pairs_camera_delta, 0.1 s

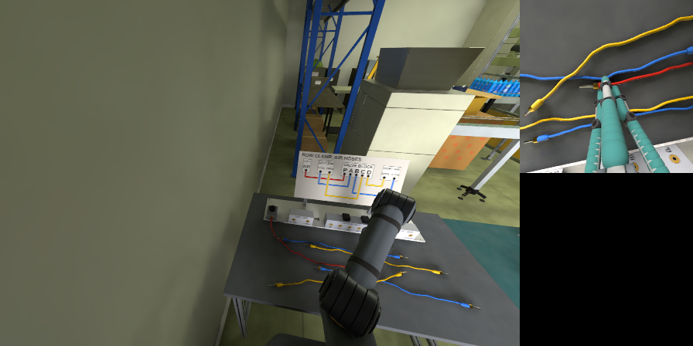R 485 445 818, -5 93 37, -94 8 -33, 18. Base. Camera 856, 0 -81 -58

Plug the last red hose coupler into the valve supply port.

position x=-2 y=-19 z=-10 rotation rx=+0.0 ry=-1.5 rz=-0.5 grip=-8 | base forward=+0 left=+0 turn_left=+0.0
